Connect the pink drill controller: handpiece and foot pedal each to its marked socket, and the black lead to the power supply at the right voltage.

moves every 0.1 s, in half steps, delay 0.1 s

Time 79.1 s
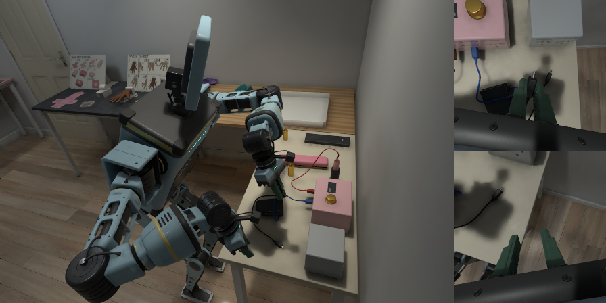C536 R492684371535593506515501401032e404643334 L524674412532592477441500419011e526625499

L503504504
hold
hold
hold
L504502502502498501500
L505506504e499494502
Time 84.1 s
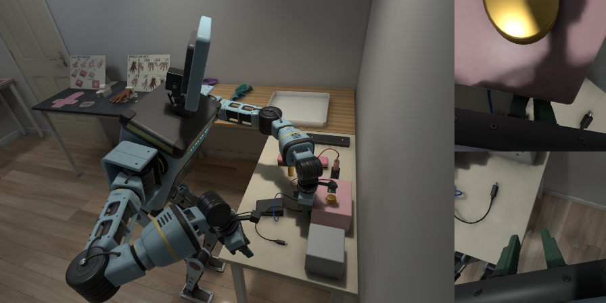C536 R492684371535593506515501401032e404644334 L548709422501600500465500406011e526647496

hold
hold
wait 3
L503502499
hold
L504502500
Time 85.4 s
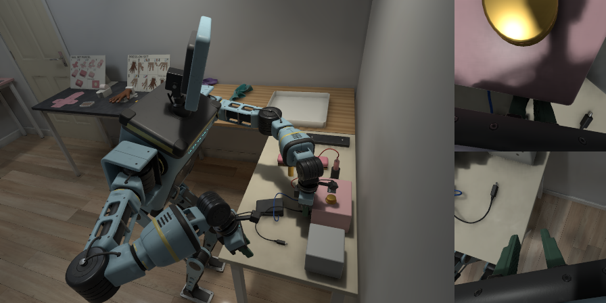C536 R492684371535593506515501401032e404644334 L548708422500600500465500406011e526647495

L511502496
L512502494
hold
L512502494
L511502496
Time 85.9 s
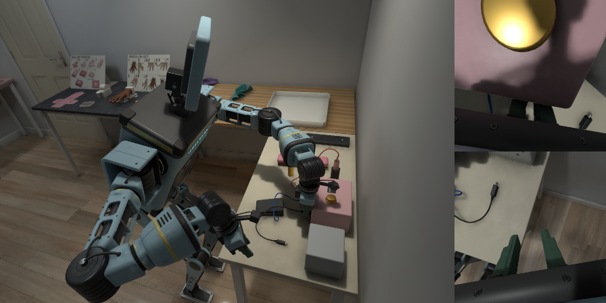C536 R492684371535593506515500401032e404644334 L549708422500600501465501406011e525647494

L511502496
L511502496
L512502494
hold
L513502495
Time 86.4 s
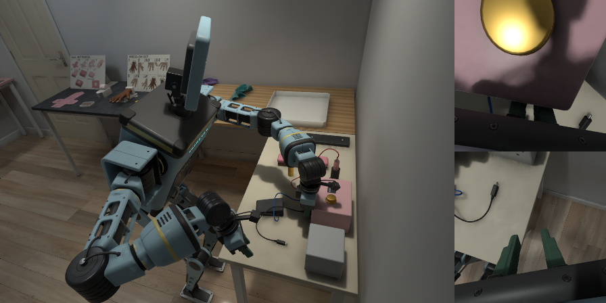C536 R492684371535593506515500401032e404644334 L549708422499600501465501406011e525647494

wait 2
L511502496
L508502497
L506502496
L504502497
L503502499
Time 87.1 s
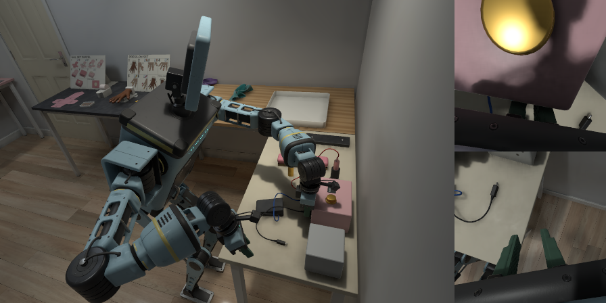C536 R492684371535593506515500401032e404644334 L549708422500600501465501406011e525647494

L500502500
hold
hold
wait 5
L497502501
L496502503
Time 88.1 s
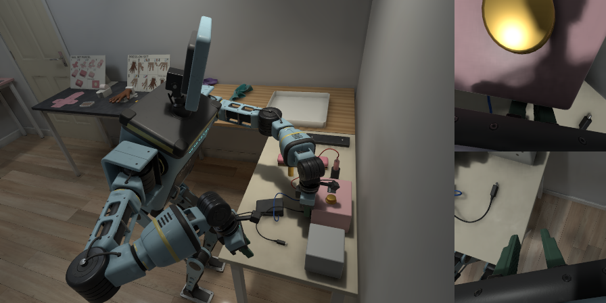C536 R492684371535593506515501401032e404644334 L549709422501600500465500406011e525647495

hold
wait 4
L497500501
L499500502502500501515
L499500502500500500511
L500500500
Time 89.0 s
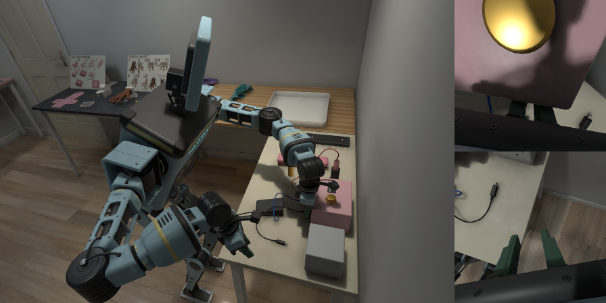C536 R492684371535593506515501401032e404644334 L549709422501600500465500406018e525647495

hold
L500500500500500500508
L500500500
hold
hold
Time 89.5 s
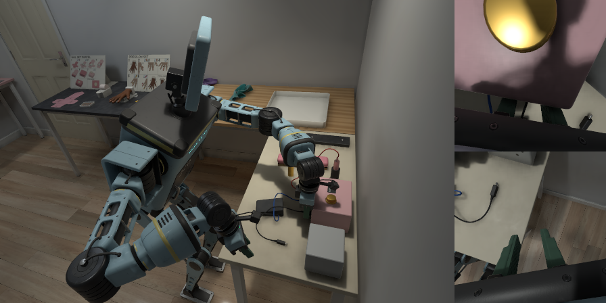C536 R492684371535593506515501401032e404644334 L549709422501600500465500406030e526648495

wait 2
L498494499
L498488499
L497476501
L495466502
L492454503
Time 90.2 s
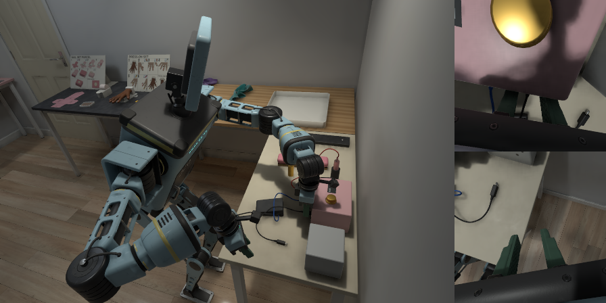C536 R492684371535593506515501401032e404644334 L549706422501600500465500406030e526646496

L490450506500502500500
R502500501 L489452508500512500500
R505500504499502502500 L490458513499522497500e510472525
R509500509500506504500 L489464515497528496500
R514500513500506504500 L490466517495530496505
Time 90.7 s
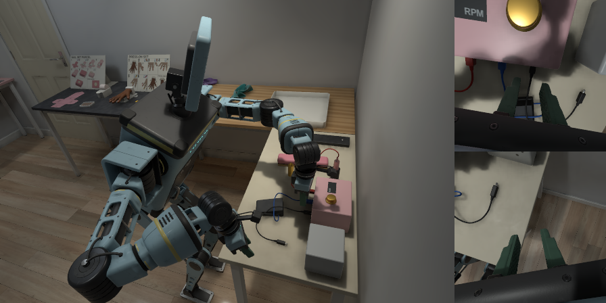C536 R493684372534594506514501401032e405644334 L546693424503600499455500411030e528640500

R519502516500508504500 L489470519496530494500
R522504519501512507504 L488474521496530494503
R525504523500514509500 L490480517495532496500
R527506526500514509497 L490484515495532496500
R529506527500514509500 L490488515495530496500
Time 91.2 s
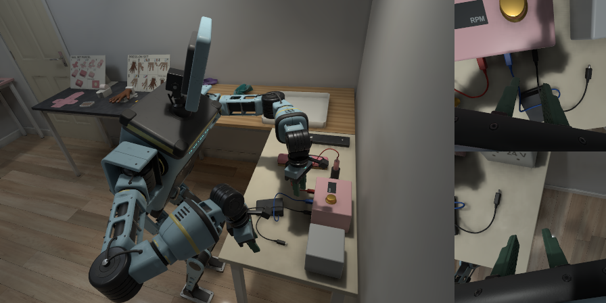C536 R499685377529596503504502400036e416645335 L543686429507600493431499428033e532636509

R528506524500514509500 L492488516495530496503e508490530
R526508524500514509500 L493490514495530497500
R524510525499514511500 L492492512492530498500
R523510522502514510500 L492496512492530498500
R525508523502514510500 L494494513492530498504
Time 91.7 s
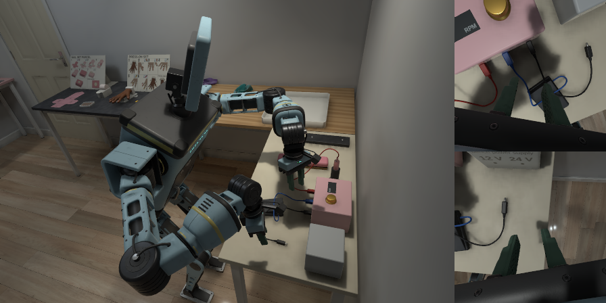C536 R506687384520598500491502400034e432646338 L540683433507599485413498450036e534635517

R523510522500514509500 L494494513492530498500
R523512522500514509504 L497494512492530498500
R523516522500514509500 L495494511492532498500
R521516521500514509500 L493496510492532498503
R522518519500514509500 L493498510492530498500e502504528
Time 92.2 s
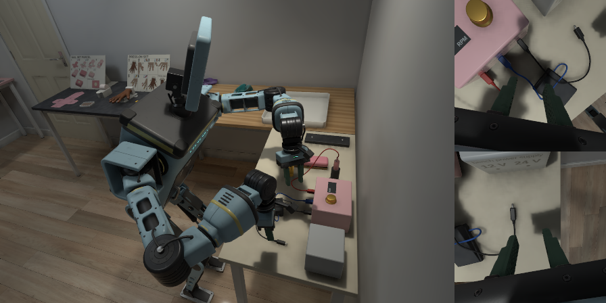C536 R512690389511599499477501403038e444648343 L539681436503597476403497477043e535637525

R520520518500514509500 L495496511492530498500
R519526520503512508500 L497498512492530498500
R519534520504510506500 L497500512492528498504
R518536518502510505503 L498498510495524497500
R515536516502508505500 L497498507495522497500
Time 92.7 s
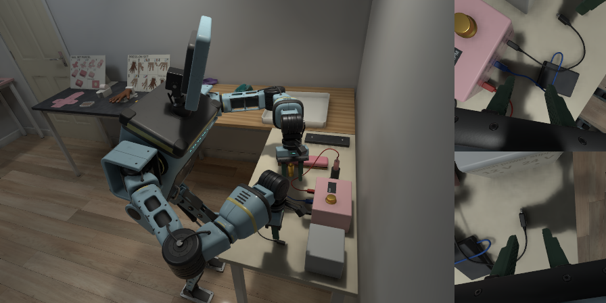C536 R518698394503600499466501406039e453650348 L538681439497595469400499505047e536639532

R512530512502506505495 L499498506496516500500
R509524509501506503500 L502500505496512500503
R506516507501504503500 L501500503498510499500
R503510504 L497500501498506499500
R502504501
